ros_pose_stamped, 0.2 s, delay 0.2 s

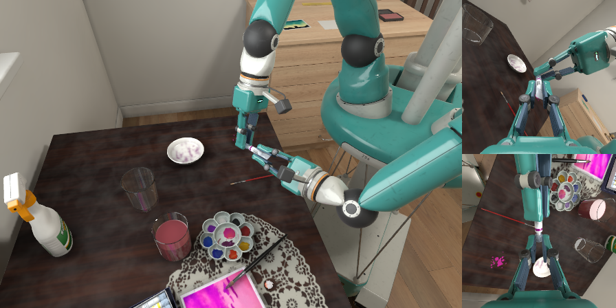R 462 -322 158, 31 7 -95, 93 -24 28, 11. L 478 -263 158, -21 -97 -14, -71 5 70, 12. Camera 906 -63 640, -58 -39 -72, -57 82 1
right_pose: {position: {x: 0.4624, y: -0.3217, z: 0.1577}, orientation: {x: 0.774, y: 0.613, z: 0.144, w: 0.067}}
right_gripper: {position: 0.0106}
left_pose: {position: {x: 0.4776, y: -0.2629, z: 0.1584}, orientation: {x: 0.664, y: -0.361, z: 0.185, w: 0.628}}
left_gripper: {position: 0.0122}

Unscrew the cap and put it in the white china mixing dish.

right_pose: {position: {x: 0.4600, y: -0.3342, z: 0.1560}, orientation: {x: 0.774, y: 0.613, z: 0.144, w: 0.067}}
right_gripper: {position: 0.0089}
left_pose: {position: {x: 0.4778, y: -0.2629, z: 0.1585}, orientation: {x: 0.664, y: -0.362, z: 0.185, w: 0.628}}
left_gripper: {position: 0.0115}
